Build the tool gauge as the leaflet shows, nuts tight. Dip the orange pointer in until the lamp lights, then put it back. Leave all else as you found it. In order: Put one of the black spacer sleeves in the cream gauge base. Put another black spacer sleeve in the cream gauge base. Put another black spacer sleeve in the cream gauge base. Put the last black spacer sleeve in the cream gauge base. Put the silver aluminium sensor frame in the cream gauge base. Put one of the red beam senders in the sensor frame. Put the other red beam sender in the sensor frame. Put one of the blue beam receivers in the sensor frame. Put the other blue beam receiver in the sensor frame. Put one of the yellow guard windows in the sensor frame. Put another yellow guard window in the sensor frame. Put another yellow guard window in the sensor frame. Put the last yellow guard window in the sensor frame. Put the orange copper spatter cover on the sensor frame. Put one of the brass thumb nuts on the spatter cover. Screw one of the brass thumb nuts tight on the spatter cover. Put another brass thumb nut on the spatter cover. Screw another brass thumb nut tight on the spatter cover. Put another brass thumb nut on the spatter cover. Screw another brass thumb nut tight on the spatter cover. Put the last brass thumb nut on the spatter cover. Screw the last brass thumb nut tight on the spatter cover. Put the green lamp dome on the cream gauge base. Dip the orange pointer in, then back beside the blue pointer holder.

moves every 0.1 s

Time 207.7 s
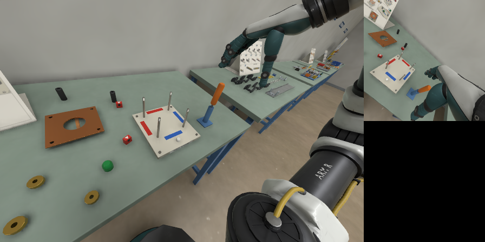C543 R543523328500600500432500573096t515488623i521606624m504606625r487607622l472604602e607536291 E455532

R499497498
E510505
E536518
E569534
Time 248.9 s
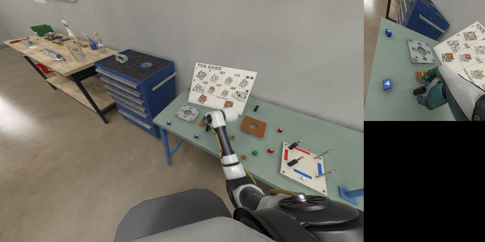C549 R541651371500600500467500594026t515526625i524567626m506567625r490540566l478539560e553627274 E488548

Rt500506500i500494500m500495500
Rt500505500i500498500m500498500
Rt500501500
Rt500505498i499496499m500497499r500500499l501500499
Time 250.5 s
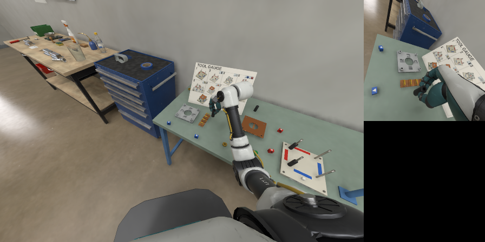C549 R545620376500600500463500593012t515532624i524559625m506558625r490541557l479541552e560617289 E488548

R501490500
Rr500502499l500501500
R499497499
hold
hold
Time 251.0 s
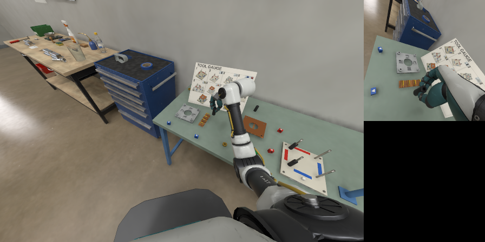C549 R546618376500600500463500593012t515532624i524559625m506558625r490543556l478542551e561616291 E488548

hold
hold
B499497494
B498493483
B497488471
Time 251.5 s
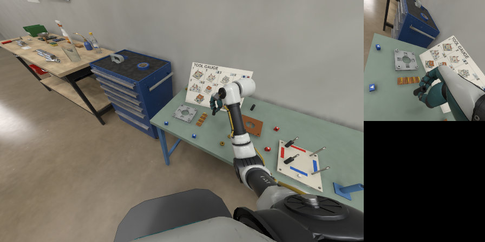C549 R547618376500600500463500593012t515532624i524559625m506558625r490543556l478542551e561616291 E488548

B496483459
B494479449
B493476440
B492473433
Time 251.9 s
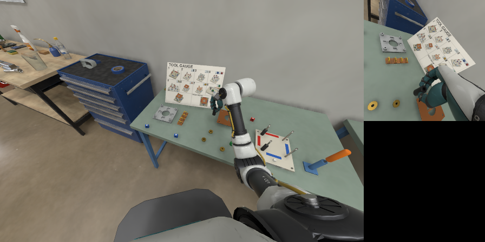C549 R547618376500600500463500593012t515532624i524559625m506558625r490543556l478542551e562616290 E488548

B491470427
B491470425
B490469424
B491470425
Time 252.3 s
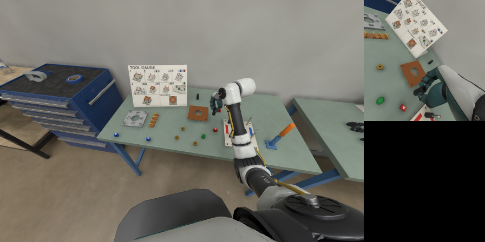C549 R546618376500600500463500593011t515532624i524559625m506558625r490543556l478542551e558616292 E488548

B491471427
B492474434
B493476441
B494479449
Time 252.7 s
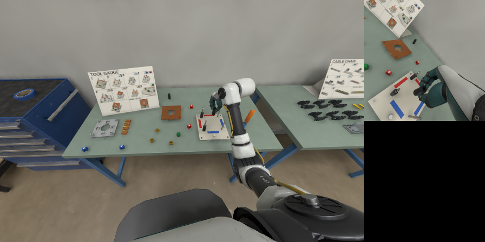C549 R545618376500600500463500593011t515532624i524559625m506558625r490543556l478542551e558616292 E488548

B495483460
B497489472
B499494484
hold
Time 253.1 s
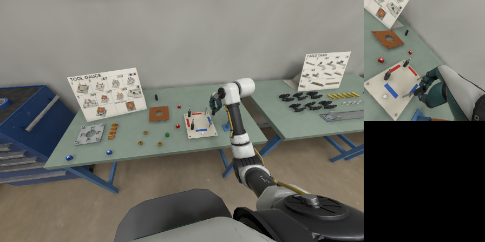C549 R545617376500600500463500593011t515532624i524559625m506558625r490543556l478542551e559616291 E488548

hold
hold
hold
hold
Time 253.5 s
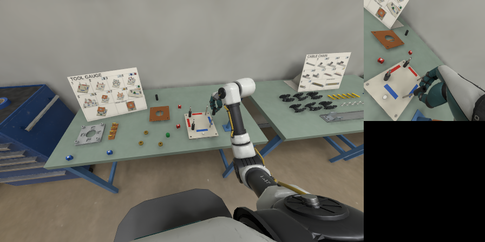C549 R546617376500600500463500593011t515532624i524559625m506558625r490543556l478542551e561616291 E488548

hold
hold
hold
R497503498
